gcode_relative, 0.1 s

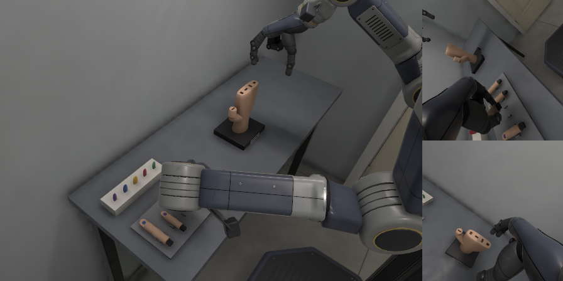R 418 -101 249, -6 4 -100, 100 2 -6, 79, tips 15 -1 124, 23 91 125, 6 95 125, -10 40 66, -22 39 60. L 388 243 67, 32 4 -95, -3 100 3, 6, tips 15 -32 124, 15 -62 125, 7 -44 68, -10 -41 60, -21 -40 55. Base. Camera 153 576 650, 38 -61 -69, -80 -59 9

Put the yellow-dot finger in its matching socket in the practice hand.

T1 G91 G1 X9.1 Y9.7 Z2.3 A2.1 B2.6 C1.1 S57.7
T1 M100 (thumb) -0.1 4.9 0.1
T1 M100 (index) -0.7 -5.0 -0.2
T1 M100 (middle) 0.0 -3.9 0.0
T2 G91 G1 X2.1 Y-8.2 Z10.0 A1.9 B-3.2 C-0.7 S0.0
